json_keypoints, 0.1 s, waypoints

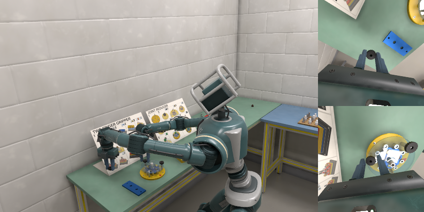R 493 18 68, 0 -1 -100, -100 -5 0, 34. L 593 237 123, 0 0 -100, -100 -3 0, 26. Base. Camera -203 1196 861, 42 -85 -31, -91 -42 -6
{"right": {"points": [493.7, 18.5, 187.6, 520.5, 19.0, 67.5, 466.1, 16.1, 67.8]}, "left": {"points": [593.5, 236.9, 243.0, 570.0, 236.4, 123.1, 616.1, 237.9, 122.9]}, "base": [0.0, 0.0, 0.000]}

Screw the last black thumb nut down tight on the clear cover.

{"right": {"points": [493.4, 19.0, 188.0, 517.6, 30.3, 67.9, 469.1, 5.6, 68.1]}, "left": {"points": [593.2, 236.5, 243.0, 582.9, 236.5, 123.1, 602.9, 237.0, 123.0]}, "base": [-0.1, -0.4, 0.000]}
